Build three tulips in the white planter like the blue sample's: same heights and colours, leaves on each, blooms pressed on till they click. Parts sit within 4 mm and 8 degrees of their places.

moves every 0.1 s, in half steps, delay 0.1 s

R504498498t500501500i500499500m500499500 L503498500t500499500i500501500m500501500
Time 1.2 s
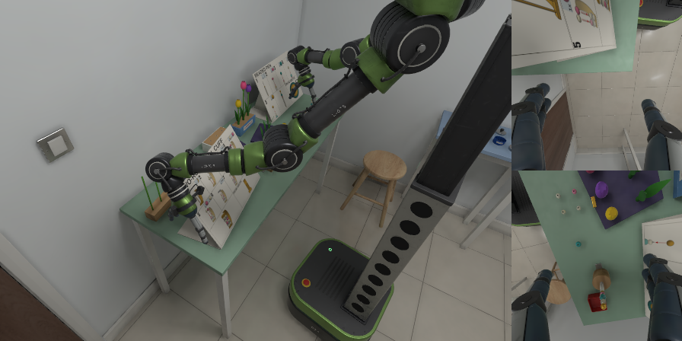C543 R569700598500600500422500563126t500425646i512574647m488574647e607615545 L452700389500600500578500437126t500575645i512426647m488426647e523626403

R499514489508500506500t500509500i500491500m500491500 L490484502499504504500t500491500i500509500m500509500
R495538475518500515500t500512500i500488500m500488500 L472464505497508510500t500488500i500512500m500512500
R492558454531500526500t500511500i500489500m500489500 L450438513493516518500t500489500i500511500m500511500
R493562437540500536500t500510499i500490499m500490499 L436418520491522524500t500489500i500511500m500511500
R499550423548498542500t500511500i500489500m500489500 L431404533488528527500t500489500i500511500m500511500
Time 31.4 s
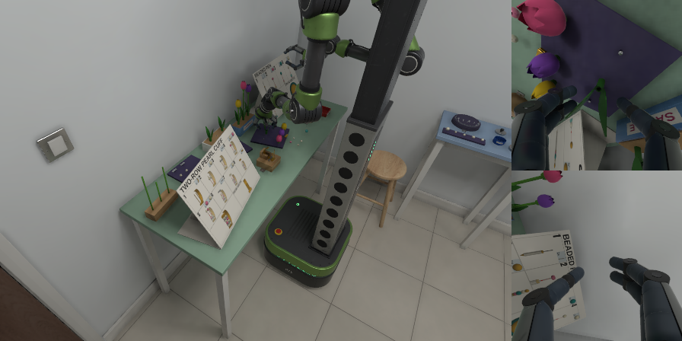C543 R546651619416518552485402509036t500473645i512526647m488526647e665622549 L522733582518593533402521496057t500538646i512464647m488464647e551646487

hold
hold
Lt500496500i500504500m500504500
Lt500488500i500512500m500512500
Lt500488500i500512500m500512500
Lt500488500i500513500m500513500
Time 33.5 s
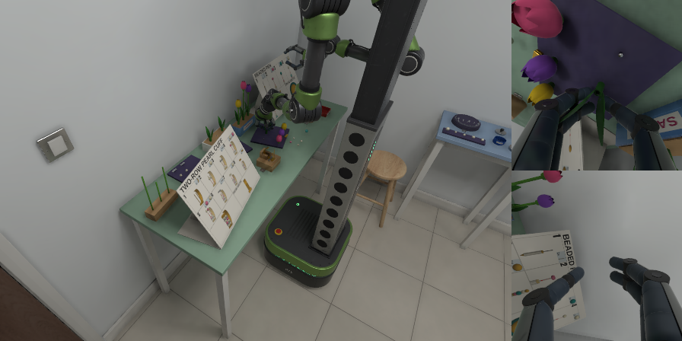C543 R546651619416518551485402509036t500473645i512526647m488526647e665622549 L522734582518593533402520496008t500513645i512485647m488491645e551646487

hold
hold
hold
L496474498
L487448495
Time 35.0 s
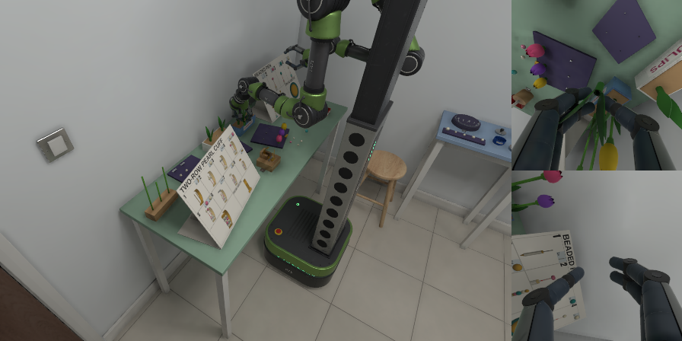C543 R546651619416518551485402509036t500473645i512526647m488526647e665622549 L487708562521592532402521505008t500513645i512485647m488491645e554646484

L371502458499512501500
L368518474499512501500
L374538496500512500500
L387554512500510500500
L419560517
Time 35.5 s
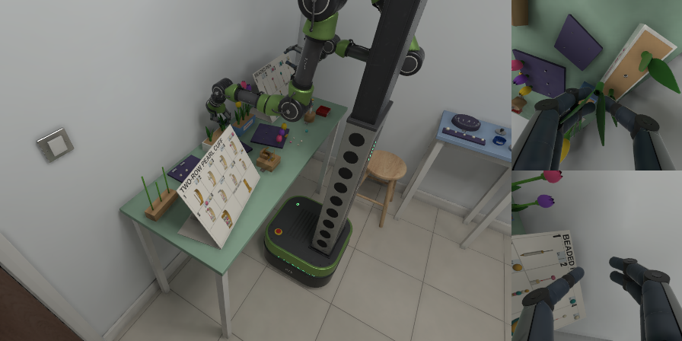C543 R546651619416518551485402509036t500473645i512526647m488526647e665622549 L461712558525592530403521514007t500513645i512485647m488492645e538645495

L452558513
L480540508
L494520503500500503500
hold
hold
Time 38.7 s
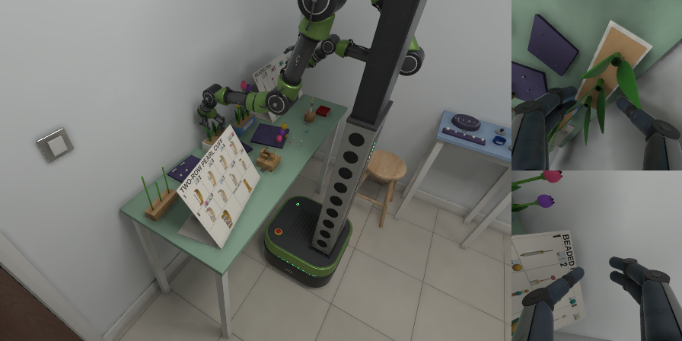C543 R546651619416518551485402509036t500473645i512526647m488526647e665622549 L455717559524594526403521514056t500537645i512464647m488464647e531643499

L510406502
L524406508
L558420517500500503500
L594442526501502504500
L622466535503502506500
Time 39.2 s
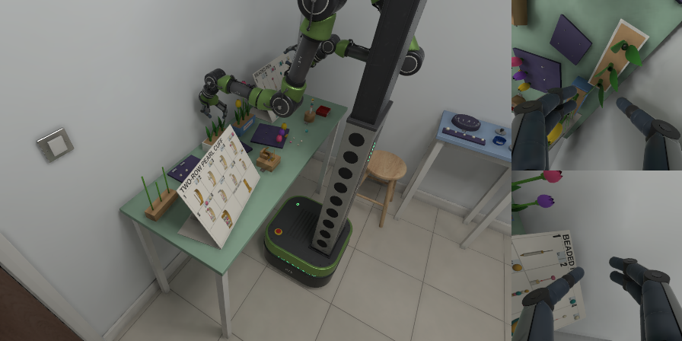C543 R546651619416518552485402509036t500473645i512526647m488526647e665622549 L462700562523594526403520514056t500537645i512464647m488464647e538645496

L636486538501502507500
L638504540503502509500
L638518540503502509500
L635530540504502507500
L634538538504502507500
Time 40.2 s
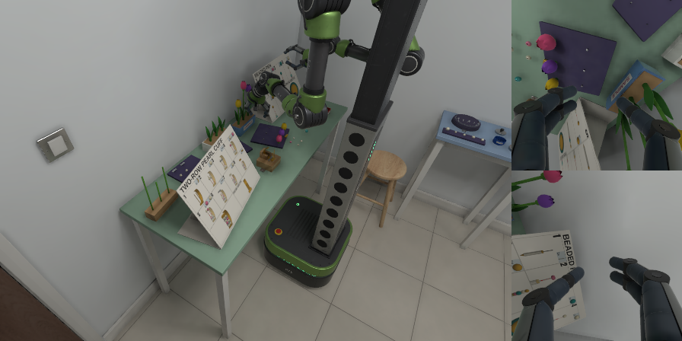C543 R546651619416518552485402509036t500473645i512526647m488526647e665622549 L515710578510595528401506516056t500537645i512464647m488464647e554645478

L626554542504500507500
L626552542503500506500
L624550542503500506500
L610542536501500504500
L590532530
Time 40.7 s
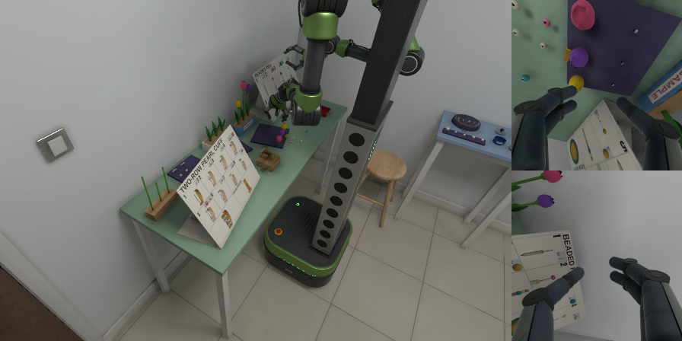C543 R546651619416518552485402509036t500473645i512526647m488526647e665622549 L540721586505595530401500516056t500537645i512464647m488464647e551646483

L556520518
L530510508
hold
hold
hold
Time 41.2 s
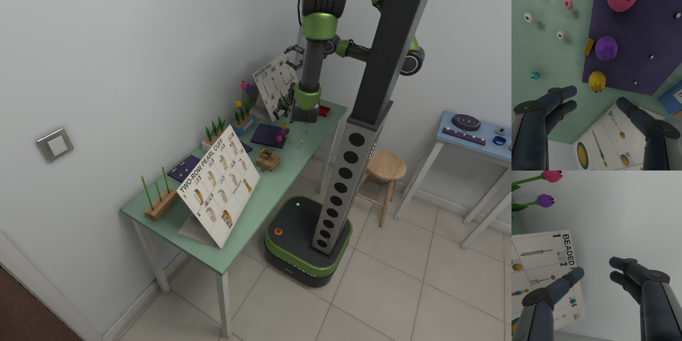C543 R546651619416518551485402509036t500473645i512526647m488526647e665622549 L547724589505595530401500516056t500537645i512464647m488464647e551646487

hold
L497522497t500495500i500505500m500505500
L496544493
L496562493t500499500i500501500m500501500
L497564494t500496500i500503500m500503500
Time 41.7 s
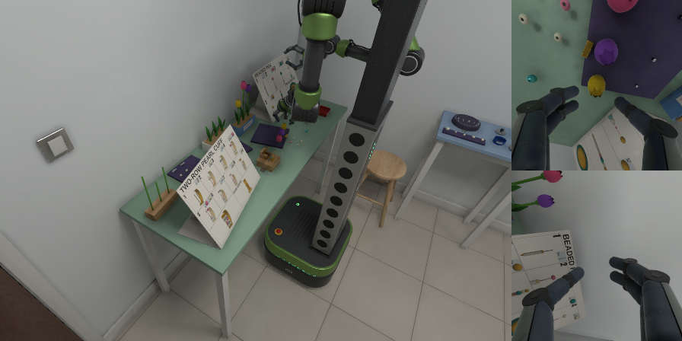C543 R546651619416518552485402509036t500473645i512526647m488526647e665622549 L546729588505595530401500516049t500533645i512467647m488467647e551646488

L500546497t500500501i500501500m500501500
Lt500496500i500503500m500503500
L500508500t500499500i500501500m500501500
Lt500500499
Lt500501500
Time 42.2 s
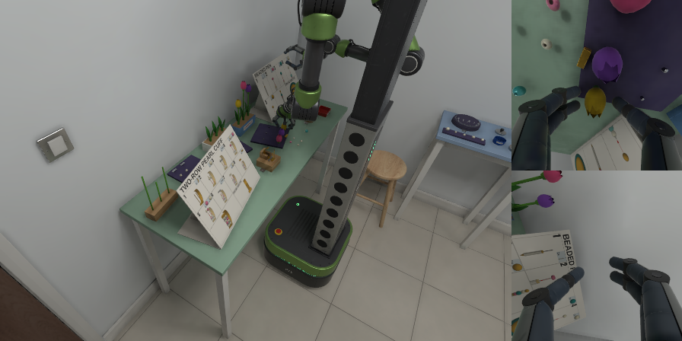C543 R546651619416518551485402509036t500473645i512526647m488526647e665622549 L546735588505595530401500516046t500532645i512469647m488469647e551646490

hold
Lt500491500i500509500m500509500
Lt500499500i500501500m500501500
Lt500495499i500504499m500504499
Lt500495500i500505500m500505500
Lt500495500i500505500m500505500
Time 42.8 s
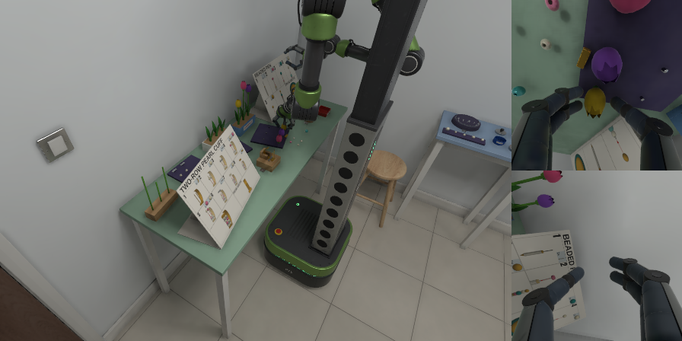C543 R546651619416518551485402509036t500473645i512526647m488526647e665622549 L546735588505595530401500516036t500527645i512474646m488474646e551646490

Lt500496500i500504500m500504500
Lt500496500i500505500m500505500
Lt500498500i500502500m500502500
Lt500498500i500503500m500503500
Li500501499m500501499
Lt500495499i500503499m500504499
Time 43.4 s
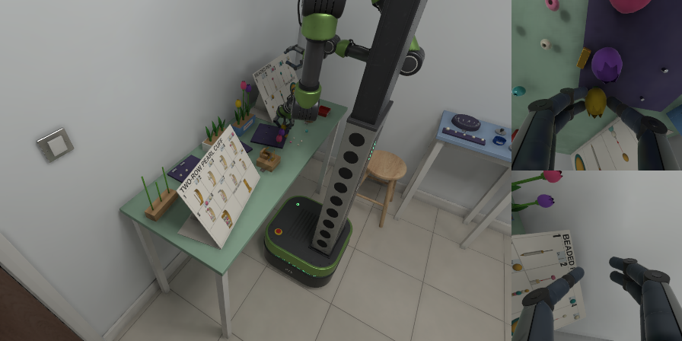C543 R546651619416518551485402509036t500473645i512526647m488526647e665622549 L546735588505595530401500516026t500522645i512479647m488479647e551646490

Lt500492497i500505498m500506498
hold
Li500506499m500506499
hold
hold
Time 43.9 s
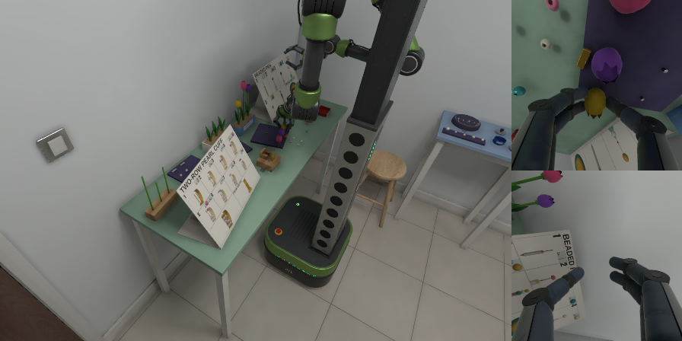C543 R546651619416518551485402509036t500473645i512526647m488526647e665622549 L546735588505595530401500516023t500520644i512480646m488479646e551646490

L490474496501496499500t500487496i500511497m500513496
L475450491501492499500t500477490i500519493m500520492
L443430478500484500500t500473487i500523491m500524490
L413426461500478500500t500473487m500524490
L392428445500472500500i500523490
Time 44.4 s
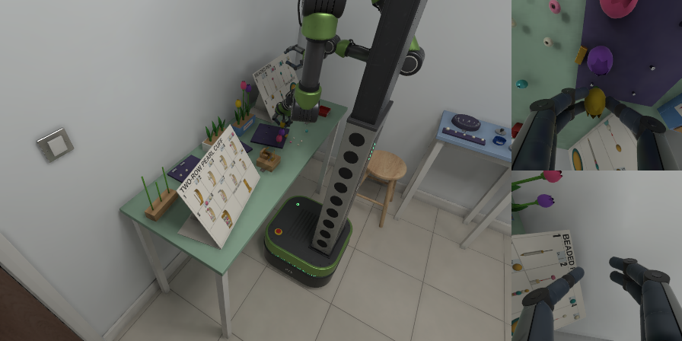C543 R546651619416518551485402509036t500473645i512526647m488526647e665622549 L541727586504595531401501511020t500518644i512481646m488480646e551646485

L384430437500468500500
L384432431501468501500
L387434425500468503500
L390436420500468503500
L393436417499466501500
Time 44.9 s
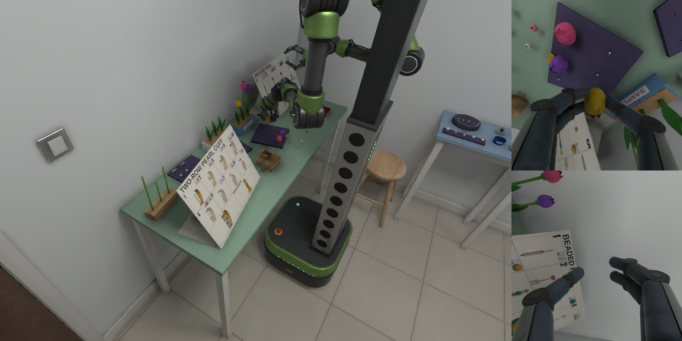C543 R546651619416518551485402509036t500473645i512526647m488526647e665622549 L518713573498595531401501490020t500518644i512481646m488480646e554645473

L394438413499464501500
L394438410499462501500
L397442404499460501500
L399442403499458501500
L402444400499456501500
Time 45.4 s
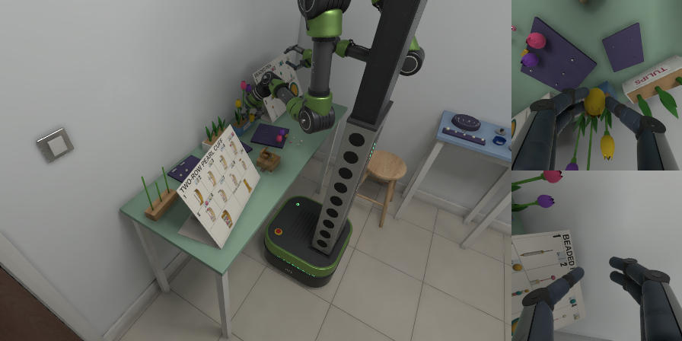C543 R546651619416518551485402509036t500473645i512526647m488526647e665622549 L497701555490595530406501465020t500518644i512481646m488480646e561644470

L405446397499452501500
L406450396499450501500
L406452393499446501500
L406454390499442501500
L409456388499438501500
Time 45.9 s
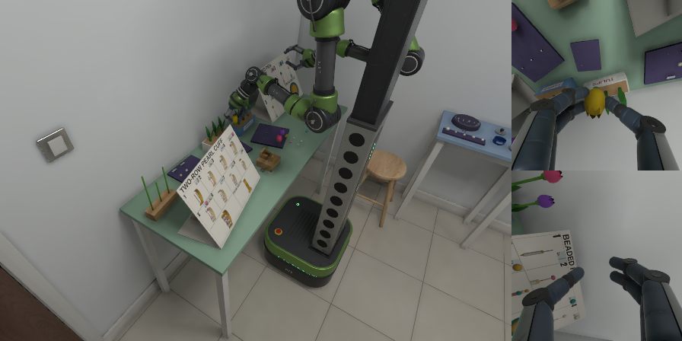C543 R546651619416518551485402509036t500473645i512526647m488526647e665622549 L478691535481595525423501436020t500518644i512481646m488480646e565644475

L411460386499436501500
L412462385497432500500
L411466383497430500500
L411470381497428500500
L412476379497426500500
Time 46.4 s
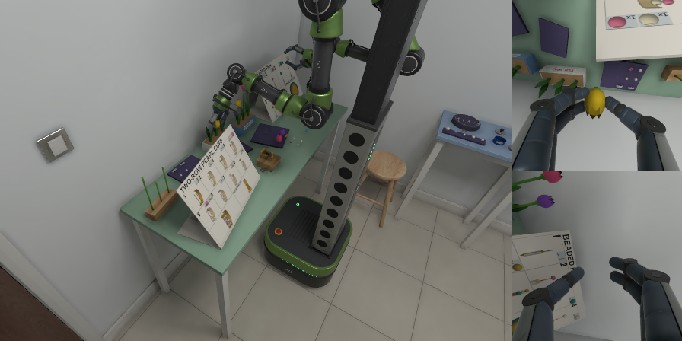C543 R546651619416518551485402509036t500473645i512526647m488526647e665622549 L460683512473595514458501409020t500518644i512481646m488480646e557646484

L412480379497426500500
L411486378497426500500
L411490378499426501500
L412496376499428501500
L412502376497430500500t500475488m500525489
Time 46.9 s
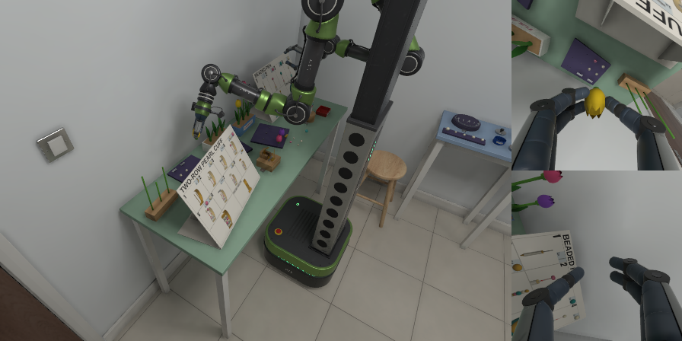C543 R546651619416518551485402509036t500473645i512526647m488526647e665622549 L442680487470595499508501400020t500518644i512482646m488480646e538645489

L411510378497434500500
L412518379497438500500
L412528382499446501500
L413536386499454501500
L413548392500468500500
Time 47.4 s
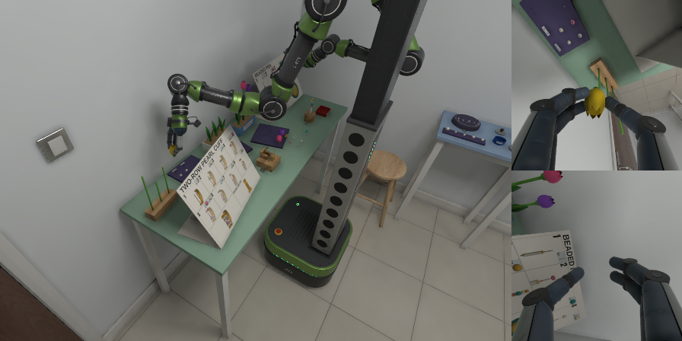C543 R546651619416518551485402509036t500473645i512526647m488526647e665622549 L424683463473595485549500413020t500518644i512482646m488480646e513638486

L419558401
L437562425500492500500
L459558454
L481540480
hold
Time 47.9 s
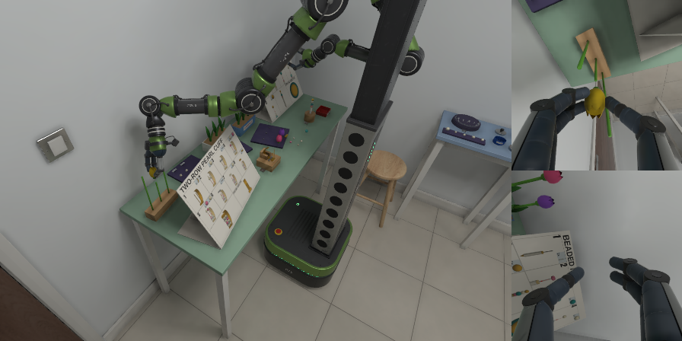C543 R545651618416518551485402509036t500473645i512526647m488526647e665622549 L410695446476596483559500419020t500518644i512482646m488480646e497629480

hold
hold
hold
hold
hold
hold
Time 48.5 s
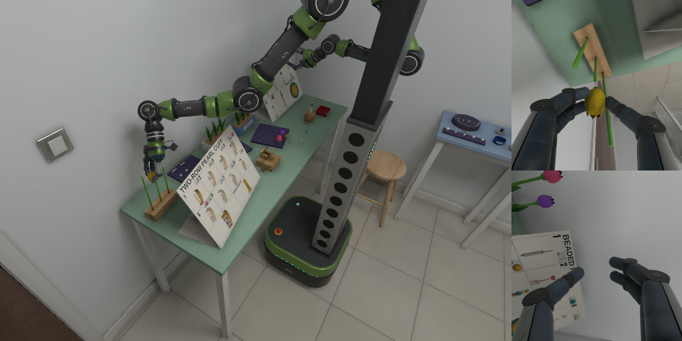C543 R546651619416518552485402509036t500473645i512526647m488526647e665622549 L409697446475595482559500419020t500518644i512482646m488480646e497629480

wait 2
L506498503
L507500504501500499500
L508502506503500497500
L510504507506500497500
L510504507506500497500
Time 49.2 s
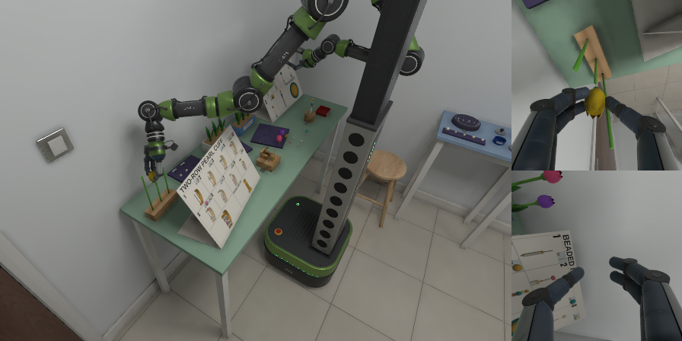C543 R546651619416518552485402509036t500473645i512526647m488526647e665622549 L410697446476596484558501419020t500518644i512482646m488480646e497629480

L510506507506500497500
L508508506
L506510503
L503510503
L501510504
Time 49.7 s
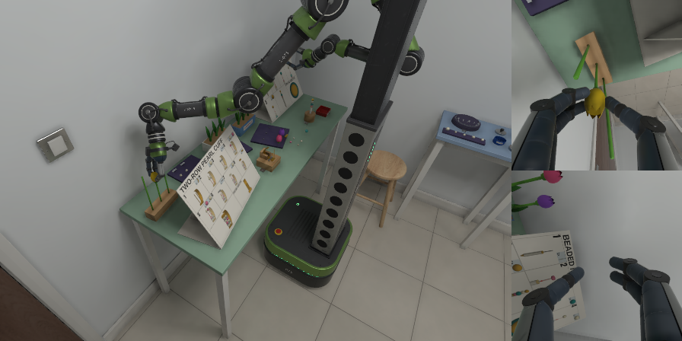C543 R546651619416518552485402509036t500473645i512526647m488526647e665622549 L411699447478597486559502419020t500518644i512482646m488480646e497629480

L500508506
L498508507
L498506504
L500506503
hold
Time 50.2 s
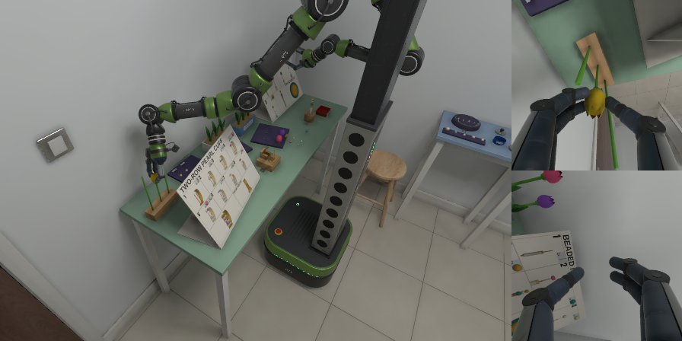C543 R546651619416518552485402509036t500473645i512526647m488526647e665622549 L410701448478596486558502419020t500518644i512482646m488480646e496628480

L503504500
L503502500
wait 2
L503484500t500479492i500519493m500521491
L503464500t500483494i500516494m500519492
L503446500t500485495i500514495m500517493
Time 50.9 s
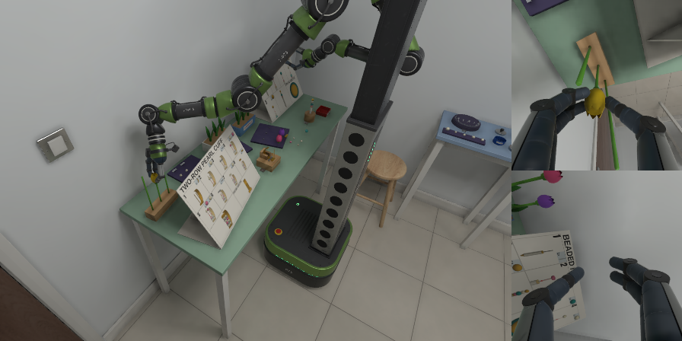C543 R546651619416518552485402509036t500473645i512526647m488526647e665622549 L410700448478597486559502419020t500519644i512482646m488481646e496628481

L501434504500502500500t500486495i500513495
L502428526500514500500t500487496i500512496m500515494
L500424552500528500500i500511496
L504424585499544499500t500488496m500514495
L508428606499556499500i500510497m500513496
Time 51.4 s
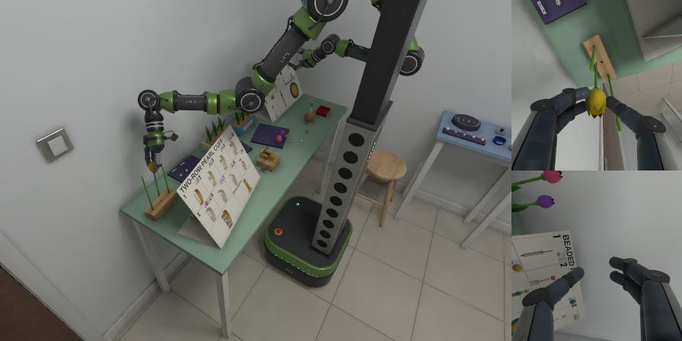C543 R546651618416518552485402509036t500473645i512526647m488526647e665622549 L410686455476597489548502412021t500520645i512482646m488481646e500631483

L514438619500564497500i500509497m500512496
L521444621500568497500t500488496
L526452617499568499500
L530458612500570500500
L533464604500570500500
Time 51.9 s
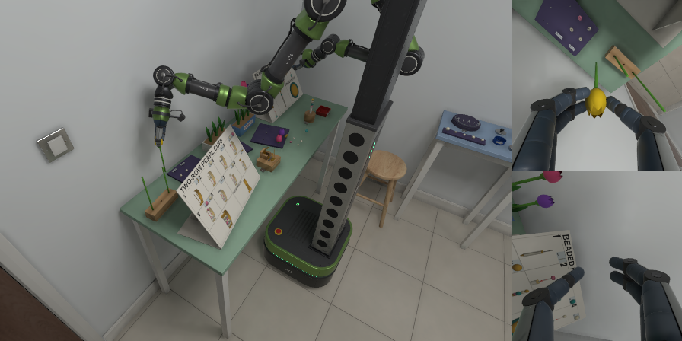C543 R546651619416518552485402509036t500473645i512526647m488526647e665622549 L413675479475597499504500400021t500520645i512482646m488481646e511637490

L535468600500570500500
L538470594500570500500
L539474593500570500500
L540476589499570499500
L541480586499570499500
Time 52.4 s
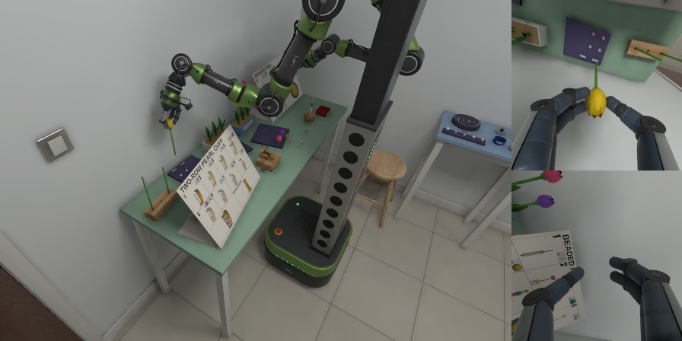C543 R546651619416518552485402509036t500473645i512526647m488526647e665622549 L420670498478597510457500410021t500520645i512482646m488481646e521641493

L541480583500570500500
L542484582500570500500
L543486580500570500500
L546488580500570500500
L548488579500570500500
